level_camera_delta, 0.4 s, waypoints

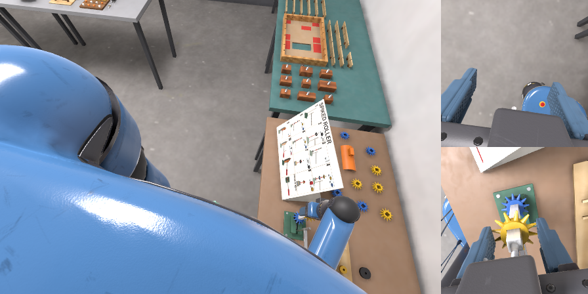R 348 785 107, 2 100 8, 97 0 -23, 56. L -365 691 333, 8 91 41, 98 0 -19, 94. Base. Camera 1747, 0 89 45, 100 0 0

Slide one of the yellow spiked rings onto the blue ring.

R500505500500500500514 L500500500 B500500500
